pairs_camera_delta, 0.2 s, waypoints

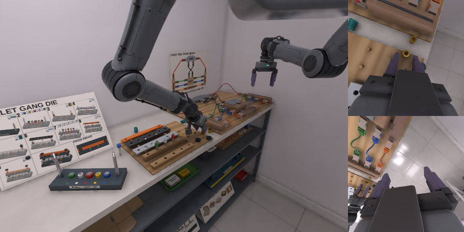R 506 -183 971, 2 92 40, 100 1 -8, 94. L 148 68 922, 40 52 76, 79 23 -57, 38. Base. Camera 490, -2 -92 -40

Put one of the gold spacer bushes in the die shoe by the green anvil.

R: position x=+0 y=+0 z=+0 | L: position x=+5 y=+5 z=+7 | base forward=+0 left=+0 turn_left=+0.0
